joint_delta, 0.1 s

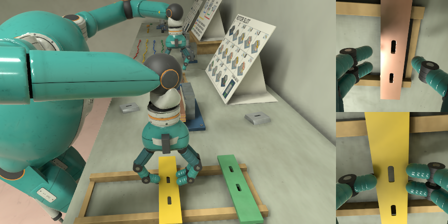R joints -39 97 56 110 -82 80 -156, 354 -500 29, 1 0 -100, 99 -11 1, 32, tips 0 -26 129, 12 23 131, -12 23 131. L joints 109 74 -76 105 -81 87 50, 502 226 62, 0 0 -100, 99 -11 0, 49, tips 0 33 146, 12 -32 146, -12 -33 147. Torso joints 401. Base. Camera 305 -941 401, 11 90 -43, 99 -15 -5

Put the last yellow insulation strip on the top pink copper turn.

R502498505502501507509485t500503499i500497499m500497499 L500500500500500500500501t500500500i500500500m500500500 B500500500
